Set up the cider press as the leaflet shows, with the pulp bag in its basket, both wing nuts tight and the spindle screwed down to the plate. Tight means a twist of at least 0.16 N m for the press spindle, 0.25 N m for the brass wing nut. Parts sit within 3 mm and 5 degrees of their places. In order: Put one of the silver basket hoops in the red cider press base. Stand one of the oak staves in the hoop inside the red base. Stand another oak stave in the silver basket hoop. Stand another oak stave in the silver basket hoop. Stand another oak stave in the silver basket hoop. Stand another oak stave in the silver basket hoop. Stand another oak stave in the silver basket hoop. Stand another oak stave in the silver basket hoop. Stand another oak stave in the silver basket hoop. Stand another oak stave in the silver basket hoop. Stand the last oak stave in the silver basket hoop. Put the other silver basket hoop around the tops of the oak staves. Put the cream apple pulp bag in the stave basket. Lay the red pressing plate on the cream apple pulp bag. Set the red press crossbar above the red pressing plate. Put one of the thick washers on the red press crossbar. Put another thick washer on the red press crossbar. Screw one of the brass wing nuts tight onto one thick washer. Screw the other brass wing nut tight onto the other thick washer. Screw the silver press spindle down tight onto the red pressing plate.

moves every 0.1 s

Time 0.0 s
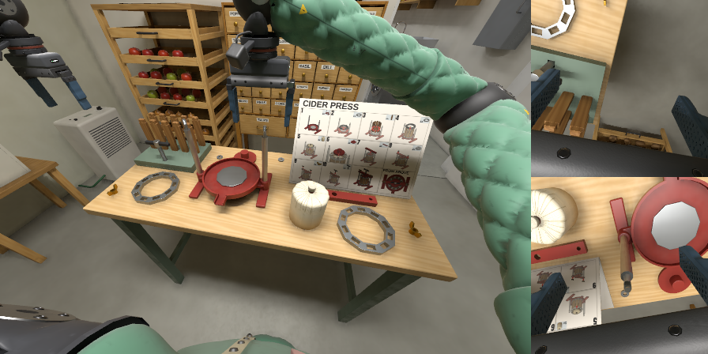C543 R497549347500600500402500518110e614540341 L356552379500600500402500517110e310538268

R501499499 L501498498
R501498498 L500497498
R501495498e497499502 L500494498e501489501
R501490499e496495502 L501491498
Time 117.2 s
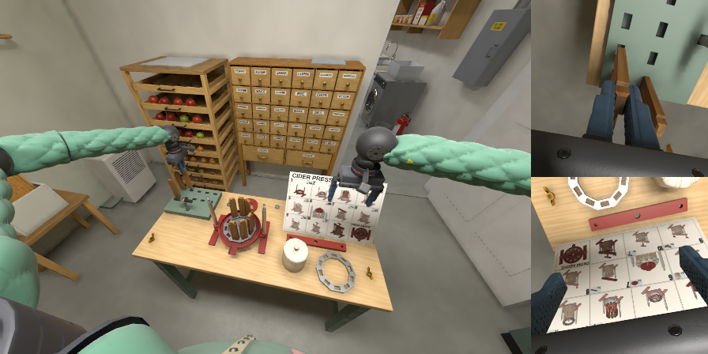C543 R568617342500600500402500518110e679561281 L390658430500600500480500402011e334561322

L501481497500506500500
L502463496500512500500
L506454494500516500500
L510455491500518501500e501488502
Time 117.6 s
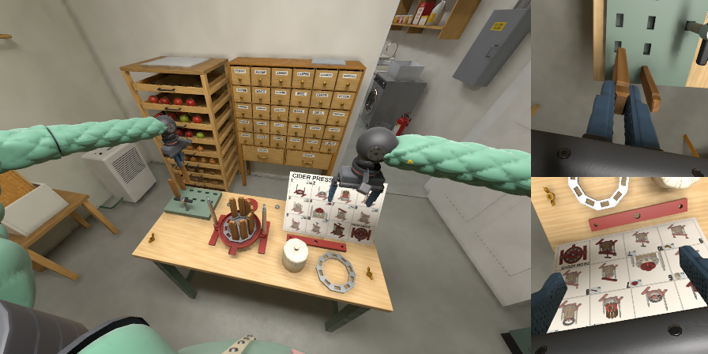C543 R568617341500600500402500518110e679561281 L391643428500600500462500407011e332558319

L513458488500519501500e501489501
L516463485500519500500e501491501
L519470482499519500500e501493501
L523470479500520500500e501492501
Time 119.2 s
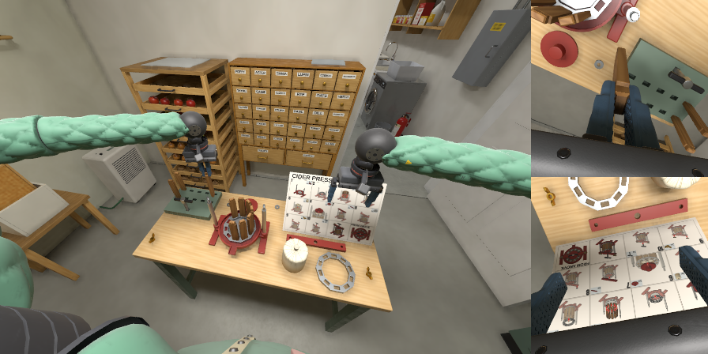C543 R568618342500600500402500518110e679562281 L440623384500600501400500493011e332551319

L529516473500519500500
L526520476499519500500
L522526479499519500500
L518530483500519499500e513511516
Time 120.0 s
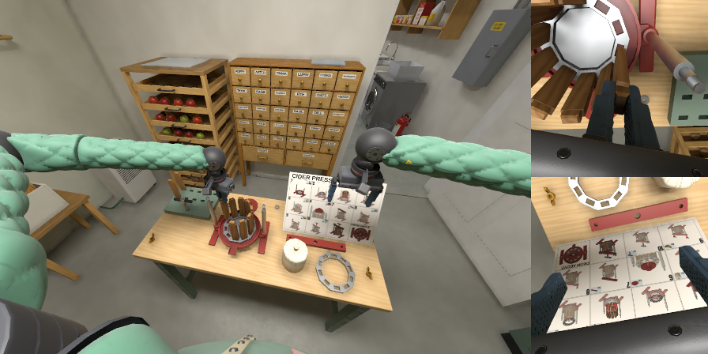C543 R568617342500600500402500518110e679562281 L455648370500600500410500544011e340560329

L500514499500503500500
L500503499500501500500
hold
hold
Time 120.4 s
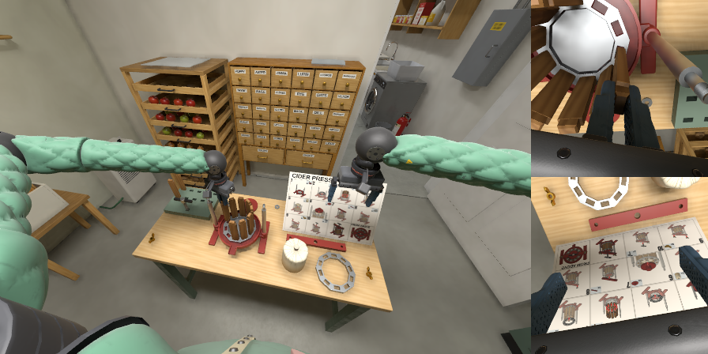C543 R568617342500600500402500518110e679561281 L455652370500600500412500547011e340561330

L501502499
L501506499
L500508499
L500508500
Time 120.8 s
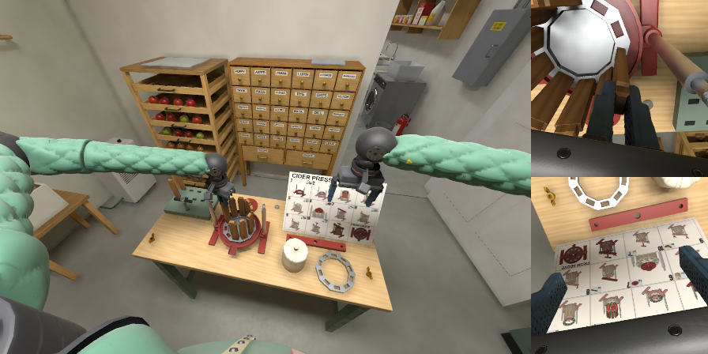C543 R568617342500600500402500518110e679561281 L455655370500600500411500547011e341562330

L500508499
L501508498
L500504498
L500500499
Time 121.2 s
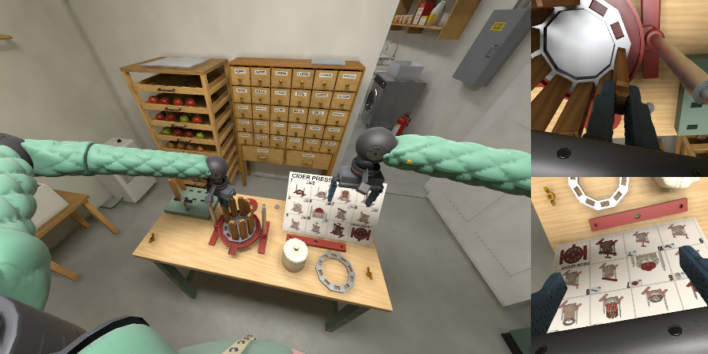C543 R568617342500600500402500518110e679561281 L455658370500600500412500547011e341564330

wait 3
L500499499
hold
L500500499
hold
hold
L500500499500500500521
hold
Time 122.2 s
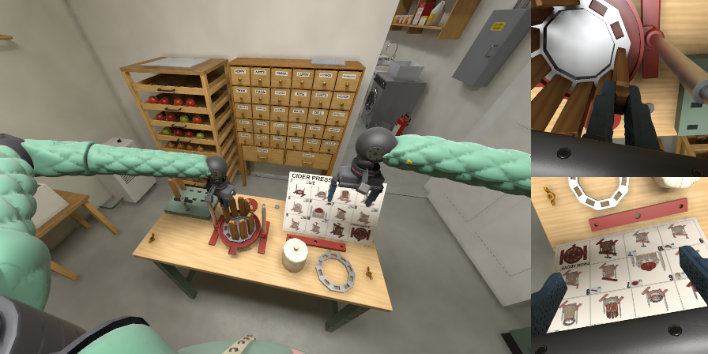C543 R568617342500600500402500518110e678562281 L455658371500600500412500547012e341564331

hold
hold
hold
hold
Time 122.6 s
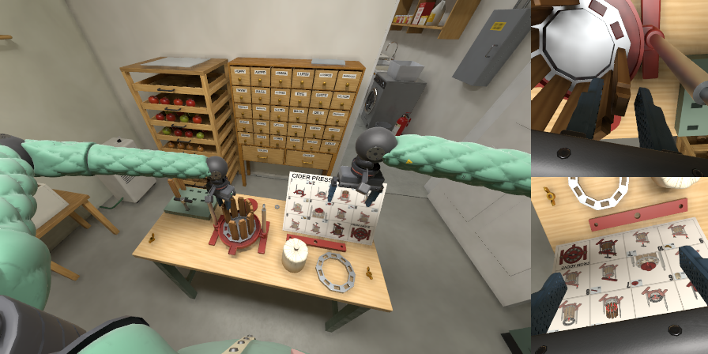C543 R568617342500600500402500518110e679561281 L455658370500600500412500547032e341564330

L500490499
L500475499500499500500e500490501
L498463500500495500500e497486498
L495458502500488500500e496486496
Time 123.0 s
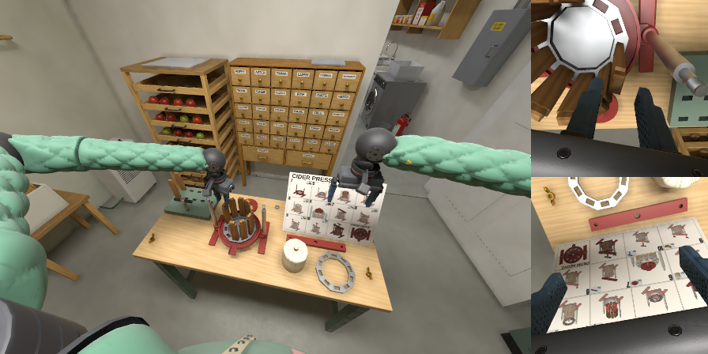C543 R568617342500600500402500518110e679562281 L454648371500600500409500542032e339560329

L489461505500483500500e493487493
L482465510500481500500
L475471513500481500500
L471476516500482500500
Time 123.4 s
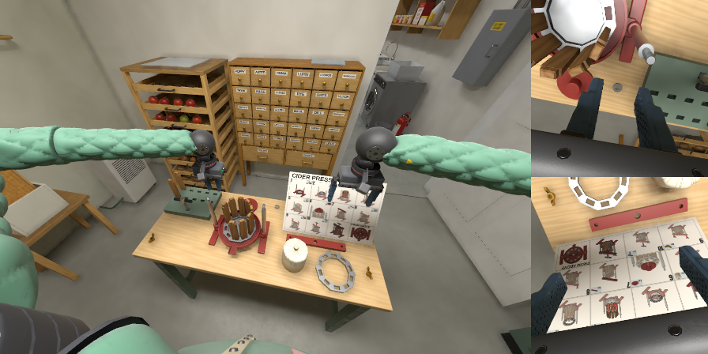C543 R568617342500600500402500518110e678561281 L445634376500600500401500515032e334555323

L468479518500482500504
L466483519500482500500
L463486520500481501500e491496487
L462488521500482501500e491497488
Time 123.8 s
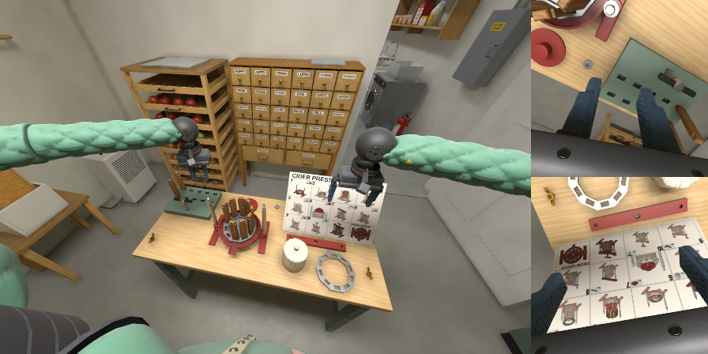C543 R568617342500600500402500518110e679562281 L430628385500600500401500487036e328554314

L459489523500482500500e493497488
L458491524500482500500
L458493524501482501500
L457493525501481501500
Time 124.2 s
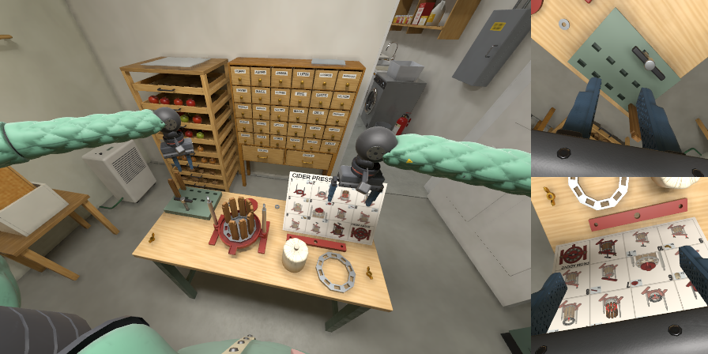C543 R568617342500600500402500518110e679561281 L412624396500600500408500461036e323553307

L458497523500481500503
L461500522500482500500
L463503521500482501500e501500502
L465506519501481501495e503499505
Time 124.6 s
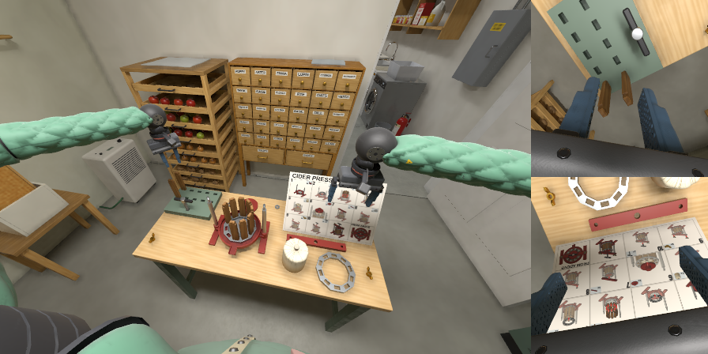C543 R568617342500600500402500518110e679562281 L395626406500600500422500438039e322554303

L469509517501482501496
L470513516500482500500
L475516514500482500500
L478520513501482501500
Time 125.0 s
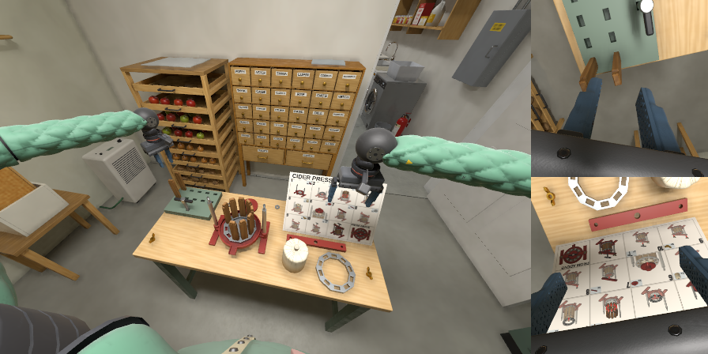C543 R568617342500600500402500518110e679562281 L382633413500600500442500418035e321555303

L480525511501481501500
L484528508501482500500
L488533506500482500500e508507514
L491536504500483500500e509506516
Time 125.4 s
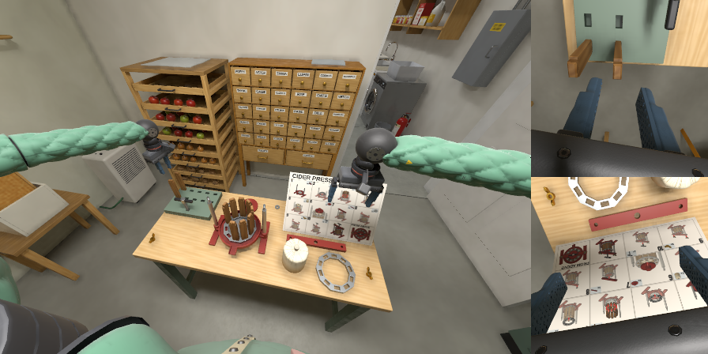C543 R569617342500600500402500518110e679562281 L376647417500600499467500406035e323558305

L495534502501485501500
L498528500501488501500
L500517499500492500500
L501506498
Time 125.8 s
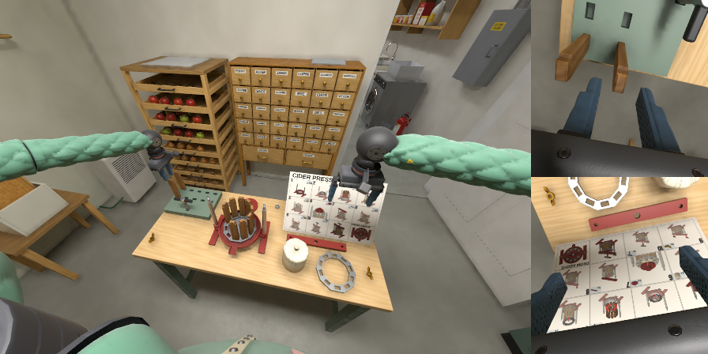C543 R569617342500600500402500518110e679561281 L375657417500600500481500402035e324560307

hold
hold
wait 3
L501498499
L501497499
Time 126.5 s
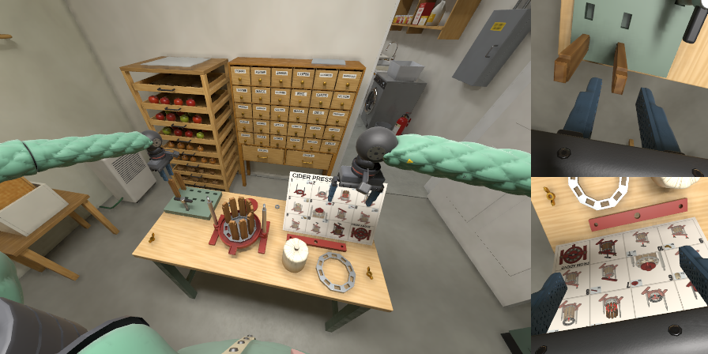C543 R569617342500600500402500518110e679561281 L375657417500600500481500402035e324560308

hold
hold
hold
L501505499
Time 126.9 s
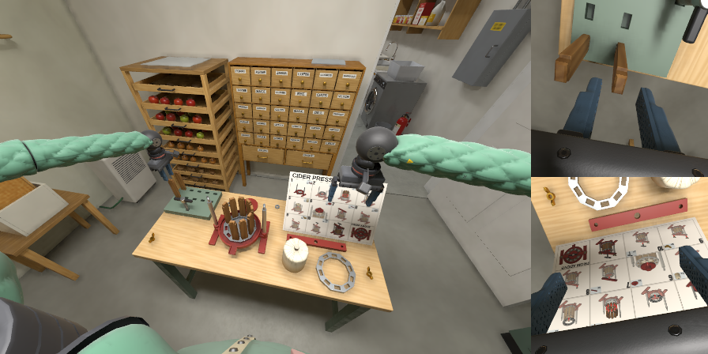C543 R569617342500600500402500518110e679561281 L375657418500600500481500402035e324560308

L501512499501501500500
L501514499
L500511499
L500510499
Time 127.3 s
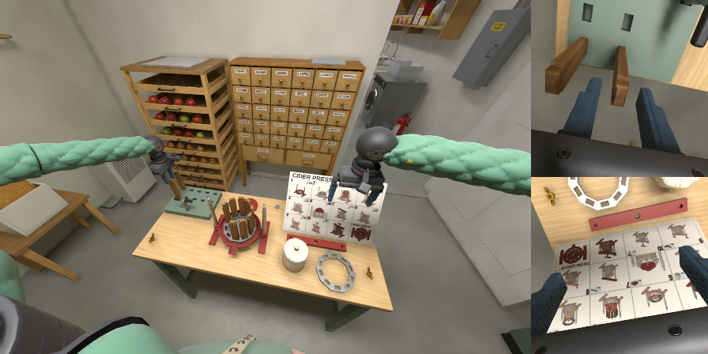C543 R569617342500600500402500518110e679561281 L375663417500600500480500402035e325562309

L501509499
L501505499
hold
hold
L501498498500500500465
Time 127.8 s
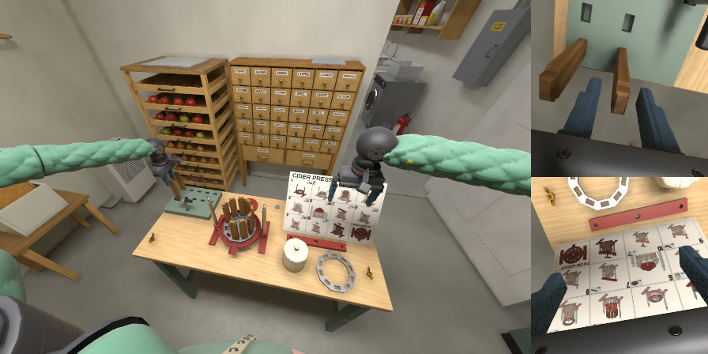C543 R569617342500600500402500518110e679561281 L374666418500600500480501402035e325563309

hold
hold
hold
L501496499
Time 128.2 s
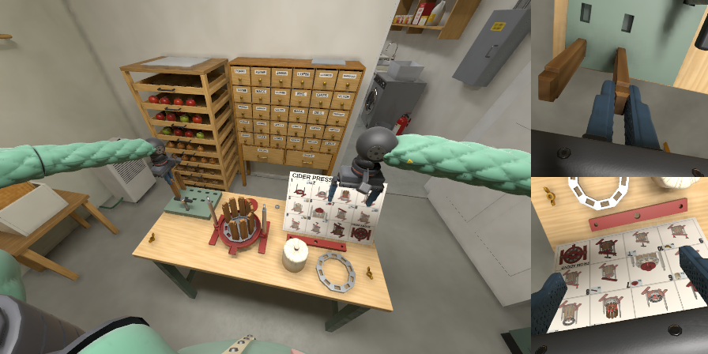C543 R569617342500600500402500518110e679561281 L375666417500600500480500402011e325563309

L501488499
L501479499
L501477499
L501480498e503495505
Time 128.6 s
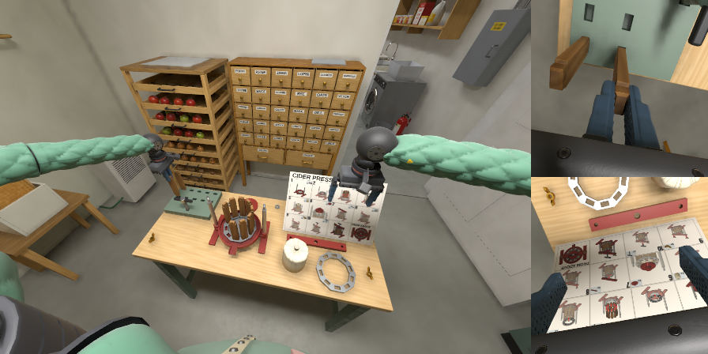C543 R569617342500600500402500518110e679561281 L375660417500600501480501402011e325562308

L500488498
L500495499
hold
hold
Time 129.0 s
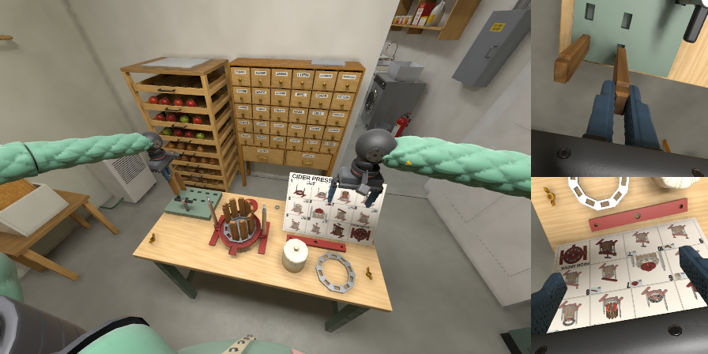C543 R568618342500600500402500518110e679562281 L374659418500600500480500402011e324562308

L506482496500501500500
L512467491500503500500
L521460483500506501500
L529462477500508500500
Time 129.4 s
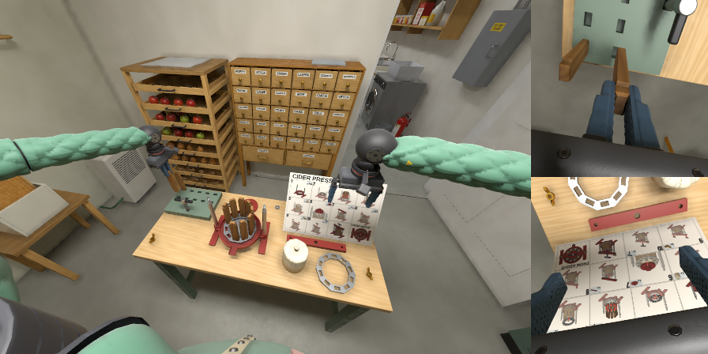C543 R569618341500600500402500518110e680562280 L379648414500600501476501403011e323559304

L534466475500510500500
Re497503505 L537469474499511500500e501492503
L538471473499511500500e502493505
L539471472499511500500e504494505
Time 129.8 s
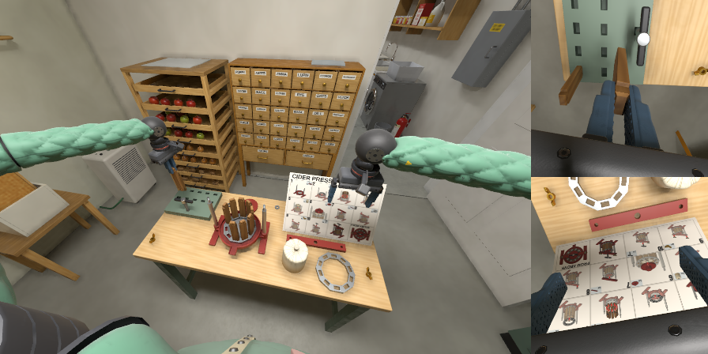C543 R569618342500600500402500518110e679563281 L392637405500600501463501407011e321556302

L538471472499511500500e504494507
L538470472500511500500
L538470472500510500500
L539470471499511499500
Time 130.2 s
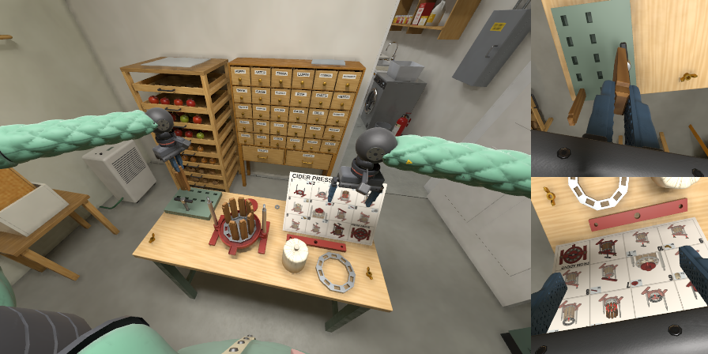C543 R568617342500600500402500518110e679562281 L410622392499600501447501415011e321553302

L539470472499511499500
L539471473500511500500e510491517
L539471472500511500500e512488519
L538470472499511500500
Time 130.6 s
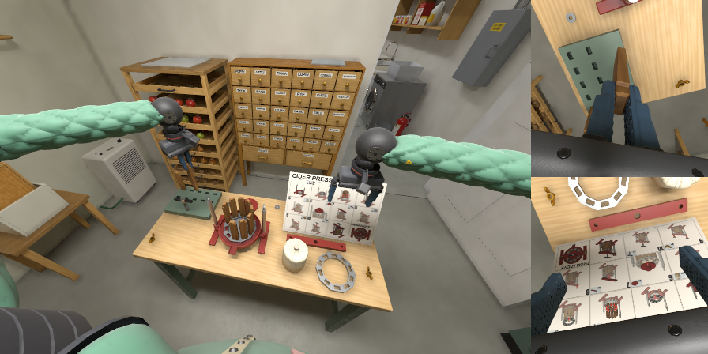C543 R568617342500600500402500518110e679562281 L426610380500600501434501425011e323550306

L538470472499511500500
L539471471500511500500
L539474471500511500500
L540479471500513500500
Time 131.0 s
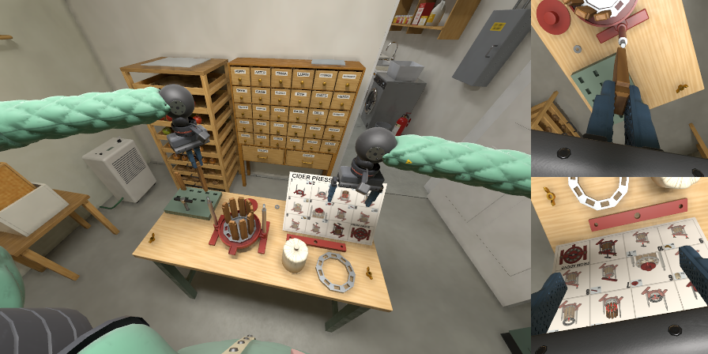C543 R568617342500600500402500518110e679562281 L442599369500600501422500437011e328545313

L535500475499515500500e518495526
L527522481499516500500e515502522
L515539488500515499500e511512515
L505549495500513499500e507519510
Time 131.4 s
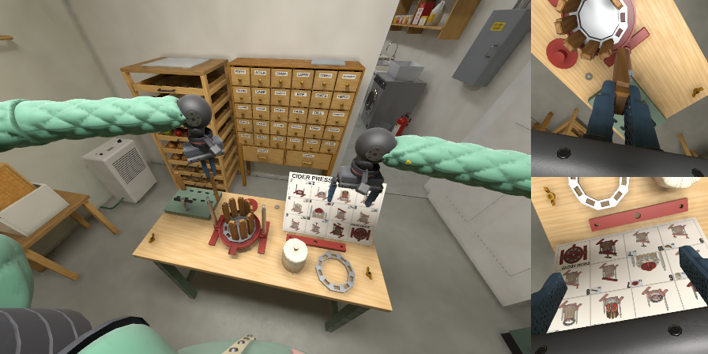C543 R568618342500600500402500518110e678562281 L453606361499600500410500456011e333546321

L500553498500511499500e504520507
L499552498500510500500e505518508
L500552498501511500500
L501551499501511500500
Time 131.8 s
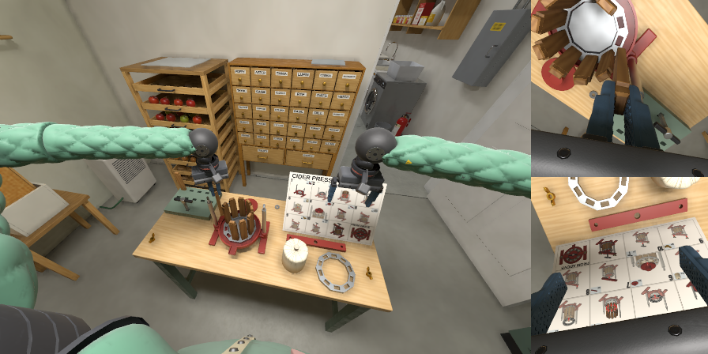C543 R568617342500600500402500518110e679562281 L453629360500600500404500471011e335554323

L501549499500510500500
L500543499500509500500e508517509
L500535498500506500500e508511509
L500525499501503500500
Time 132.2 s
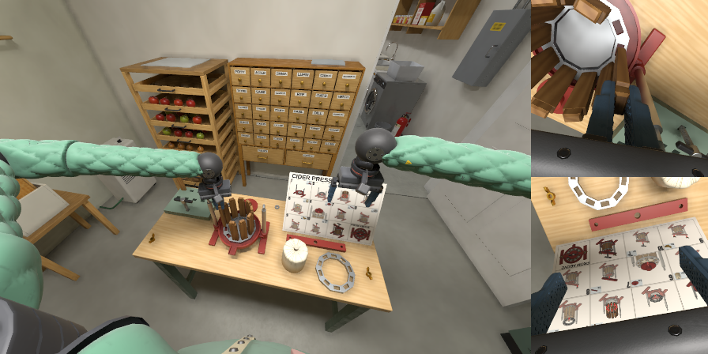C543 R568618342500600500402500518110e679562281 L453648360500600500401500483011e336561325

L500512499501502500500
hold
L500498498500500500500
hold
